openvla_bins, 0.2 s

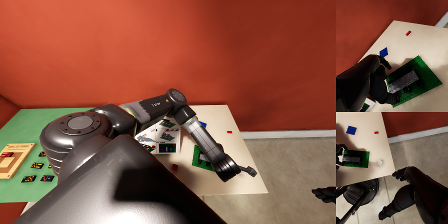R 471 279 320, -59 67 45, 47 -18 87, 96, tips 15 -12 123, 21 106 124, 4 106 125, -13 107 122, -28 104 102. L 241 235 601, 0 61 79, -27 76 -59, 44, tips 15 -7 121, 15 -88 121, 7 -44 74, -10 -40 66, -22 -39 59. Base. Head 40 52. Camera 723, 0 -61 -79

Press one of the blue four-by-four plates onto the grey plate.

127 128 128 128 128 128 255 128 128 128 128 128 128 128 128 128 128 128 128 128 128 128 127 128 128 128 128 128 118 128 128 128 128 128 128 128 128 128 128 128 128 128 128 128 130 107 141 128 128
